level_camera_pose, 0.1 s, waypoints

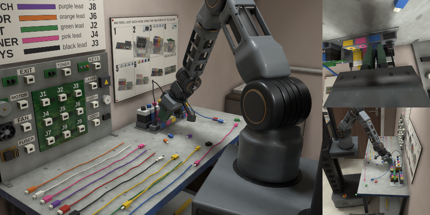R 8 394 1087, -45 83 33, -59 0 -81, 11. Base. Camera 1301, 0 32 95, 100 0 0
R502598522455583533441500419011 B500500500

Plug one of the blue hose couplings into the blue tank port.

R502603522455583532441500419000
